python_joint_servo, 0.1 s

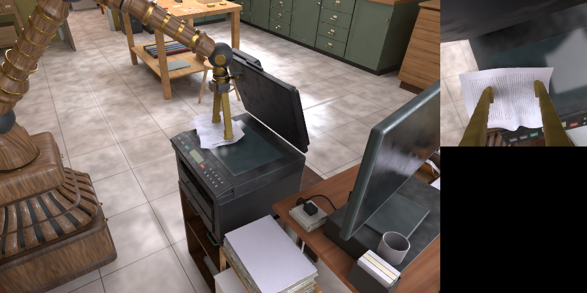R joints 30 40 83 0 57 -22, 859 -489 864, 0 0 -100, -14 -99 0, 124. Camera 311 -1480 1585, 38 71 -59, 87 -49 -3
arm.servo_j([0.527, 0.694, 1.455, -0.002, 0.994, -0.383])
arm.gripper.move(0.124)

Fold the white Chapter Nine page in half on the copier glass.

arm.servo_j([0.528, 0.699, 1.460, -0.002, 0.984, -0.385])
arm.gripper.move(0.123)
